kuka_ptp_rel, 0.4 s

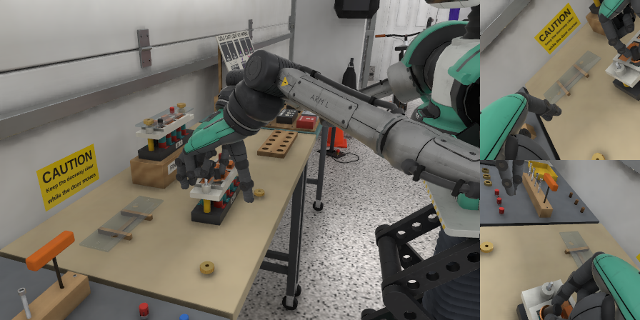R joints 63 19 -51 89 65 -72 12, 529 59 962, -19 22 -96, 71 70 2, 3, tips 16 33 124, 16 57 125, 7 45 63, -10 43 56, -22 42 51. L joints 86 81 -72 127 73 -67 36, 459 252 1022, 0 0 -100, -97 24 0, 96, tips 15 12 123, 23 -104 125, 6 -106 125, -10 -41 66, -21 -39 59. Torso joints 257. Base. Camera 278 766 1298, 24 -89 -38, -96 -27 0

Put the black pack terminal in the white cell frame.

R: PTP_REL {A1 -0.43, A2 0.12, A3 0.17, A4 -0.66, A5 0.24, A6 0.74, A7 -0.93}
R: GRIP(0.0)
